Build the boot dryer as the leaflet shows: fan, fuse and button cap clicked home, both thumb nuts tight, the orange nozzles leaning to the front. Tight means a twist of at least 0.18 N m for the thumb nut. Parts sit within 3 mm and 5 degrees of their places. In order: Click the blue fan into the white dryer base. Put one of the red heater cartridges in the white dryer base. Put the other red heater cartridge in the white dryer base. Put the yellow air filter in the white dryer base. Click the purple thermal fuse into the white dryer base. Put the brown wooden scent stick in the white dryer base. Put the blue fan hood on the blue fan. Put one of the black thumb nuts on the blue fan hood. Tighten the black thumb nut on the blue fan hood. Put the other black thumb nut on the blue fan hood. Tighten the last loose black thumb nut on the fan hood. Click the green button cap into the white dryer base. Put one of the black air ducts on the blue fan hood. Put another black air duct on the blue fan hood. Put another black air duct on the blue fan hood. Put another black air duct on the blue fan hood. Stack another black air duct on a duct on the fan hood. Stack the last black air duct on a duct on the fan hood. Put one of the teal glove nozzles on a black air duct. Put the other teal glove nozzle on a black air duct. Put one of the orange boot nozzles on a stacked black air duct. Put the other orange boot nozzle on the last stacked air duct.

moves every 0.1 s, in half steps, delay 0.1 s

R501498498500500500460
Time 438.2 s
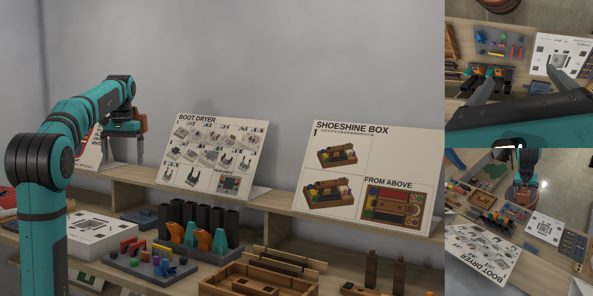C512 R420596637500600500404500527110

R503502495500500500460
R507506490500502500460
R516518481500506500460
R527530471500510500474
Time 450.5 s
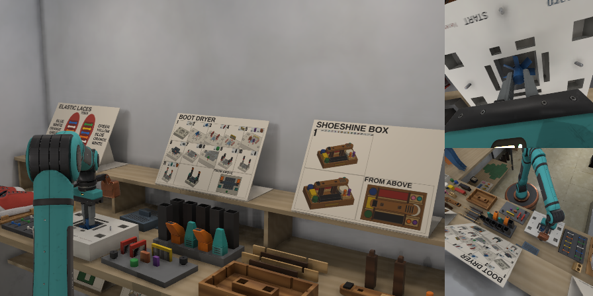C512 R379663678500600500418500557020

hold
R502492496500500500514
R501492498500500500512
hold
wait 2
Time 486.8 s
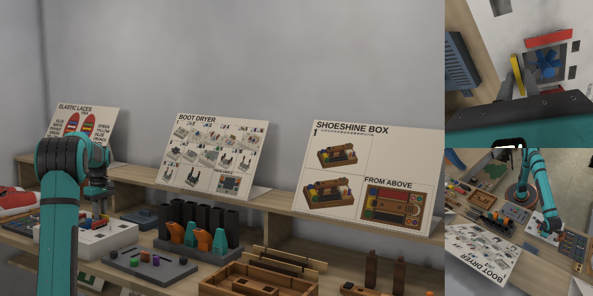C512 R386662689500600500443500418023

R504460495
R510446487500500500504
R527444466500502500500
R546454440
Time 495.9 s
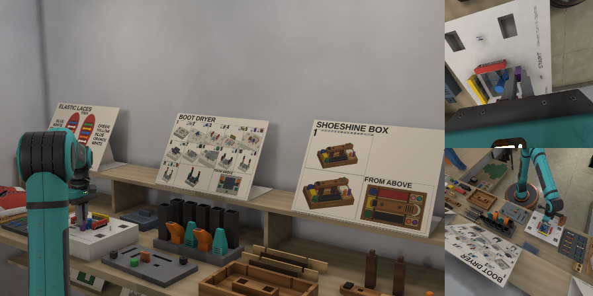C512 R377658662500600500443500418010

hold
R503500497
hold
hold
R503504497
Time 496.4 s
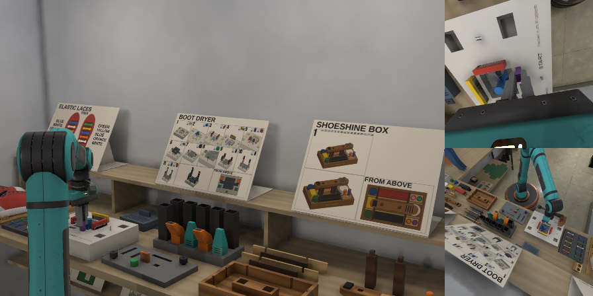C512 R377658662499600500443500418010

R503510497
R503514499
R503516499
R503516499
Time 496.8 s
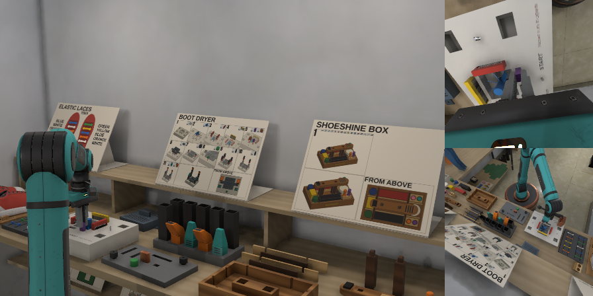C512 R377660662499600500443500418010

R503520497
R505522498
R505520498
hold
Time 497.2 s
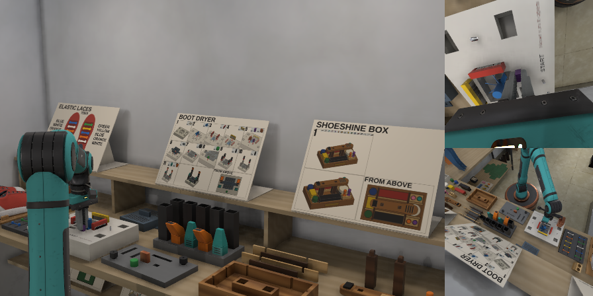C512 R377662662499600500443500418010

hold
R503512497
R503508497
R503504497
R503500497
R505496498
R505494498
R505492498
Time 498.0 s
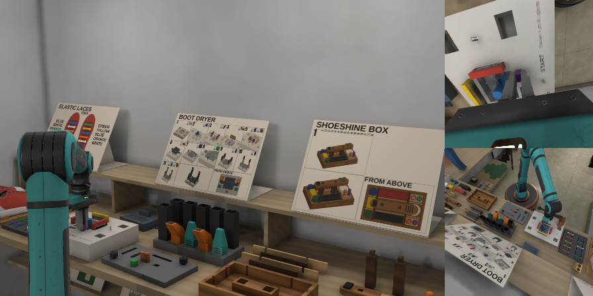C512 R377662662499600500443500418010

hold
hold
R503492497
hold
R503492499
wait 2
R503492499501500498515
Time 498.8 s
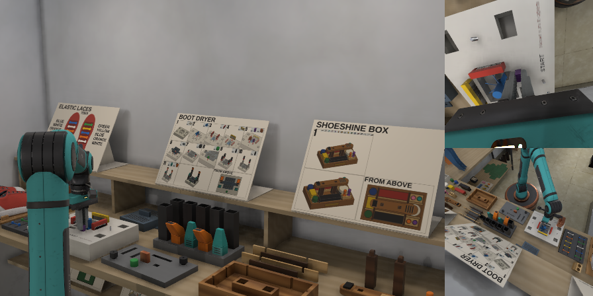C512 R377662662499600500443499418010

hold
hold
hold
hold
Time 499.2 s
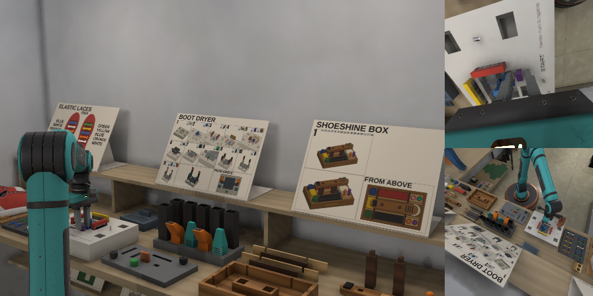C512 R377661662500600500443500418025

hold
R502490496
R503480497500500500504
R510462492
R524452482
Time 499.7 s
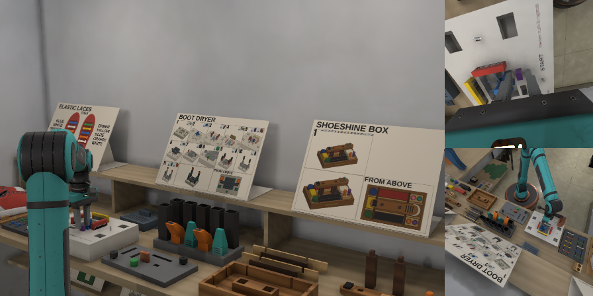C512 R378657662500600500443500418029

R549456465
R573470448502502501500
R591486436500504500500
R598494431500504500500
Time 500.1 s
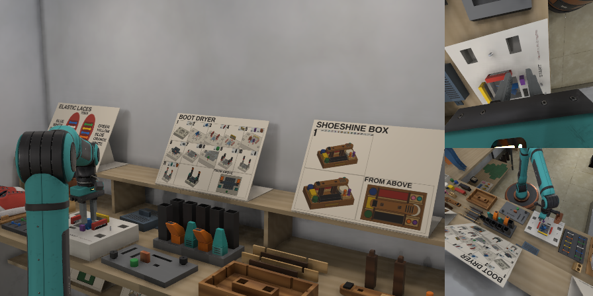C512 R388653655500600501442500418029

R603498431
R603498429500502500500
R604498427500504500500
R604498427
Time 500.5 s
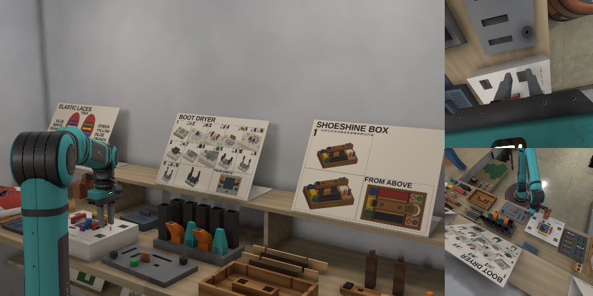C512 R409653641499600501440500420029

R602496428499504497500
R601496430
R598498431499504497500
R596502434
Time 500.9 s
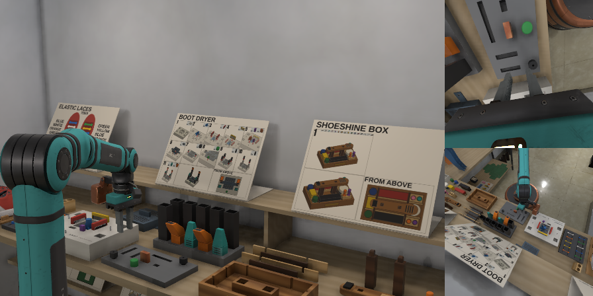C512 R424653630500600500439500421029

R581514445
R561528458500502500500
R537546473
R520558485
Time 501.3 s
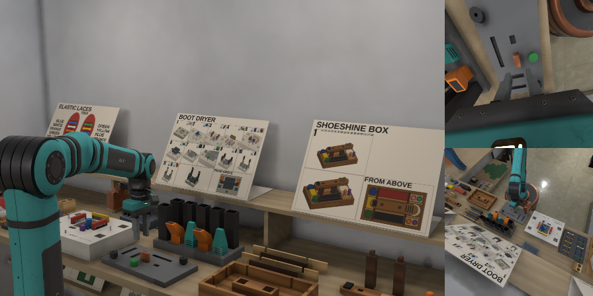C512 R436657622499600501438500422029

R507562494
R503558497
R501546498
R499532497
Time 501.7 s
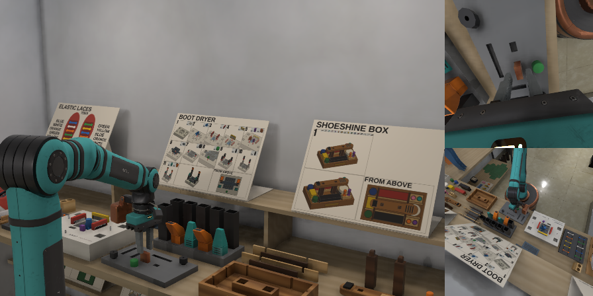C512 R437668621500600500438500422029

R498516499
hold
hold
hold
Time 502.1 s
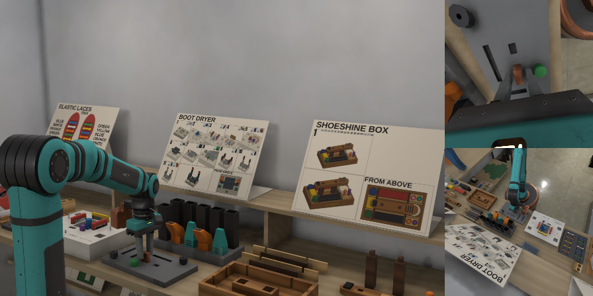C512 R437670622500600500438500422029

hold
hold
hold
R498498499
hold
hold
hold
R499498497500500500470
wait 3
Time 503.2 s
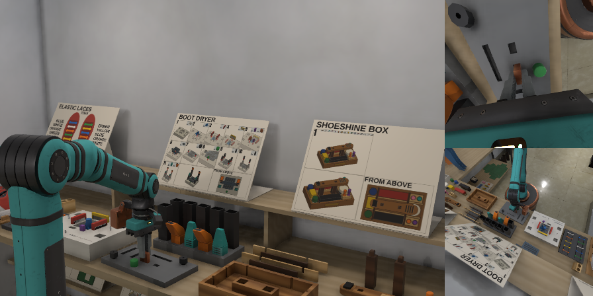C512 R437670622500600500438500422012

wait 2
R500490500
R500482500
R501470498
R499462497
R499446497
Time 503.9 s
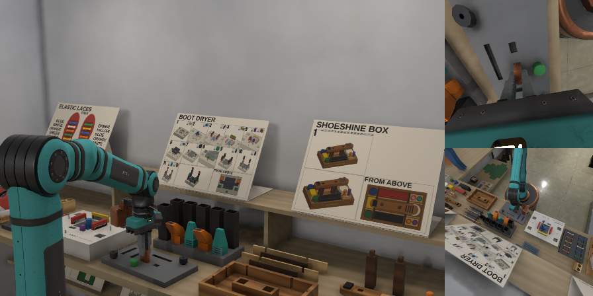C512 R437667622500600500438500422012

R497434501
R486416507
R470410517
R441428537
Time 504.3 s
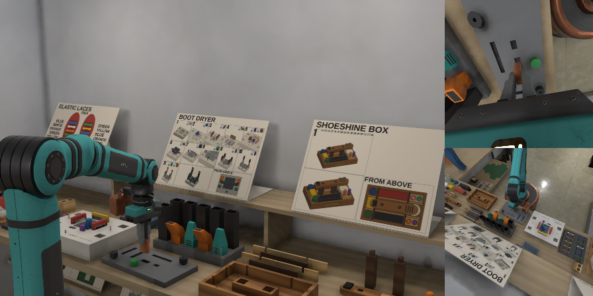C512 R436655622500600500438500422012

R418458554500498500500
R400484568500496500500
R394494572
R392498571
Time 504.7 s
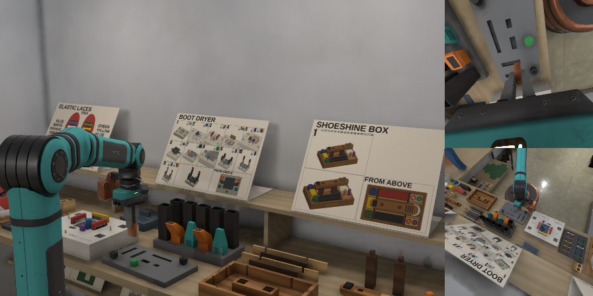C512 R422648632501600500439500421012

R392500571500498500500
R392500571
R395500570501496503500
R395498570501496503500
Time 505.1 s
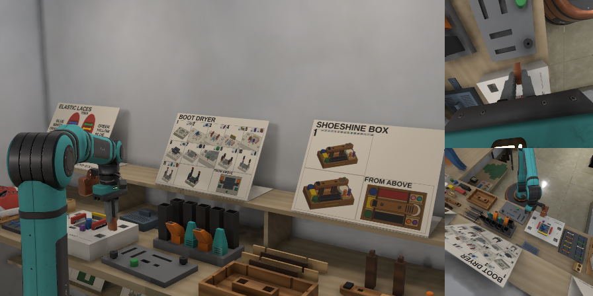C512 R403648645501600500440500420012

R395498570
R392498571
R393498569502498501500
R396500567502496501500
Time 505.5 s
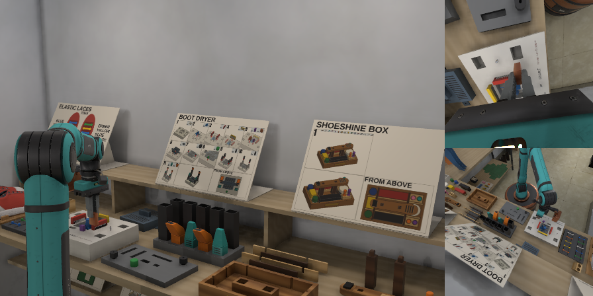C512 R382648659501600500441500419012

R405504562
R425518549
R446530535
R472532518
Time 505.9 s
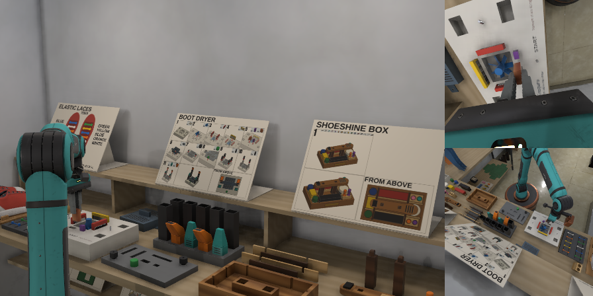C512 R367651669501600500443500418012

R488526508
R500514500
hold
hold
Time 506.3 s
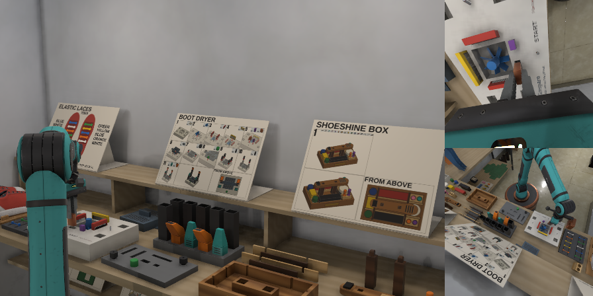C512 R365654670500600500443500418012

R501498498500498500500
hold
hold
R501500498
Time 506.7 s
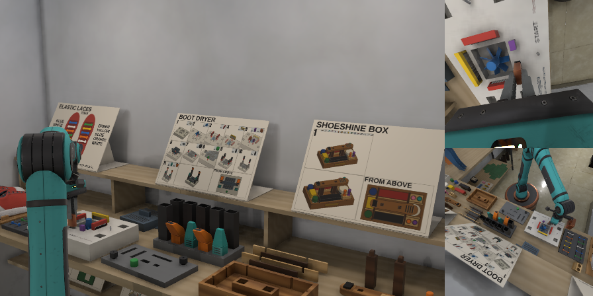C512 R365655670500600500443500418012

R501506498
R501510498
R501512498499500502500
R503512497
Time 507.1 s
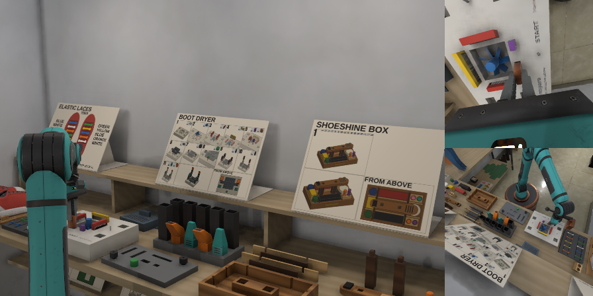C512 R365656670500600500443500418012

R503516497
R501520498
R501520498
R501520498
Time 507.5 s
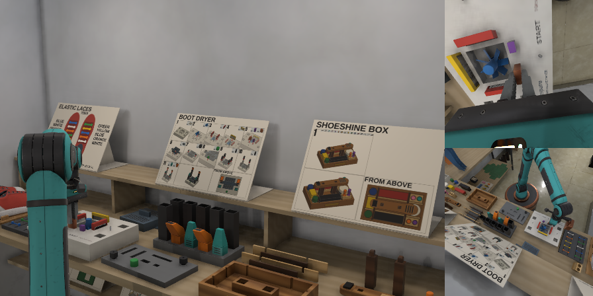C512 R366660670500600500443500418012

R501516498
R501510498
hold
hold
R501506498500500500515
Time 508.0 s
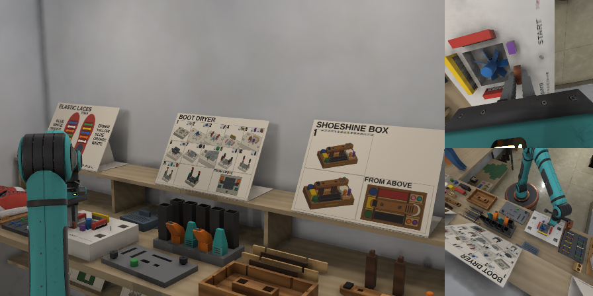C512 R366661670500600500443500418012

R501506498500500500513
hold
hold
hold
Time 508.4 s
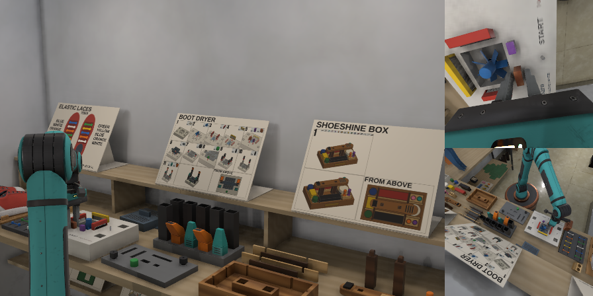C512 R366663670500600500443500418025

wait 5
R503496497
hold
hold
hold
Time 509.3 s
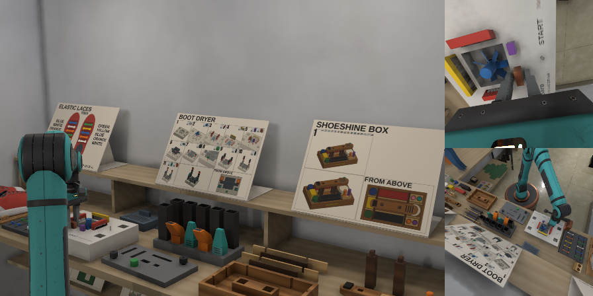C512 R366662670500600500443500418025

R501488498
R501478498
R504458500
R509444504500498500540
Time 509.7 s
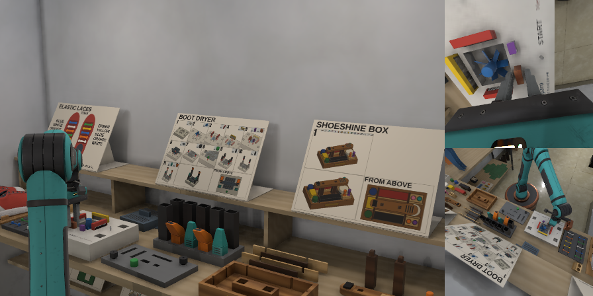C512 R366660670500600500443500418025

R518440513501490498540
R527448522503478495540
R539466531502468492525
R547478537502462492500
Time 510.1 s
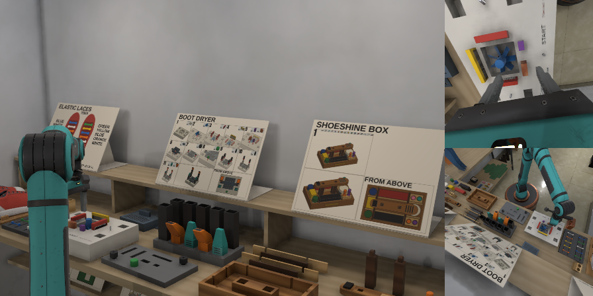C512 R370651674502600501453502412076

R553488542500458491500
R555492543502458490500
R554492545502458490500
R554494545502458490500
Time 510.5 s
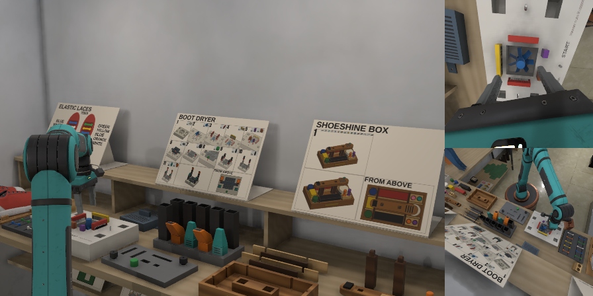C512 R380649683508600503480504402076

R556492546501458489500
R556492546502458490500
R553494547502458490500
R553494547502458490500
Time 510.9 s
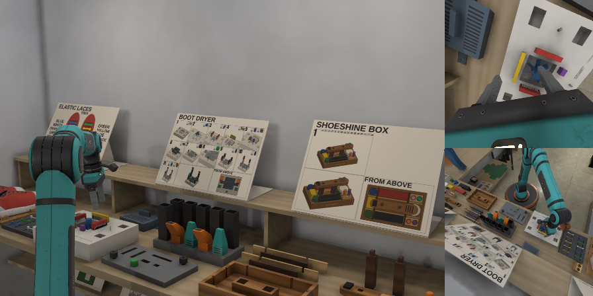C512 R390649691512599506506506400076

R553494547502458490500
R555492548502456490500
R556492546502456490500
R556490546502458490500
